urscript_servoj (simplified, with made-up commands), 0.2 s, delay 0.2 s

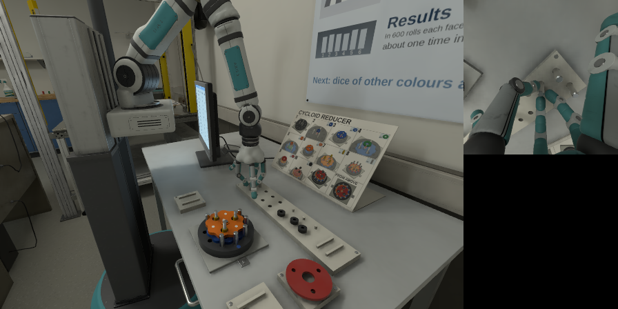R joints 28 39 126 0 15 -31, 410 -187 51, 0 0 -100, 100 6 0, 17, tips 0 -15 147, 113 -37 129, 9 12 147, -11 15 147, -111 -36 131. Torso joints 671. Base. Camera 162 -835 436, 25 90 -37, 96 -28 -3
servoj([0.4921, 0.6786, 2.1984, -0.0019, 0.2606, -0.5475])
rq_move(228)
set_thumb([0.000, -0.015, 0.147])
set_index([0.113, -0.037, 0.129])
set_middle([0.009, 0.012, 0.147])
set_ring([-0.011, 0.015, 0.147])
set_little([-0.111, -0.036, 0.131])
set_torso([0.671])
set_base([0.000, 0.000, 0.0000])

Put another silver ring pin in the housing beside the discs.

servoj([0.4920, 0.6752, 2.2001, -0.0023, 0.2617, -0.5470])
rq_move(255)
set_thumb([0.000, -0.012, 0.146])
set_index([0.112, -0.036, 0.129])
set_middle([0.008, 0.010, 0.147])
set_ring([-0.006, 0.008, 0.147])
set_little([-0.113, -0.036, 0.129])
set_base([0.000, 0.000, 0.0001])
